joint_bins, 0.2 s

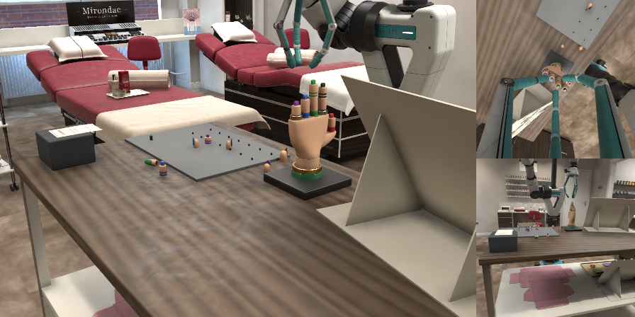R joints 147 20 -118 97 -44 82 64, 435 18 1128, 2 -1 -100, -100 6 -2, 33, tips 0 -23 199, 20 12 199, -20 12 200. Torso joints 280. Base. Camera 1196 757 1285, -59 -74 -33, -78 63 -2

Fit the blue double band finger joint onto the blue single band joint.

122 138 118 127 118 125 128 49 128 128 128 128 128 128 128 128 128 128 128 128 128
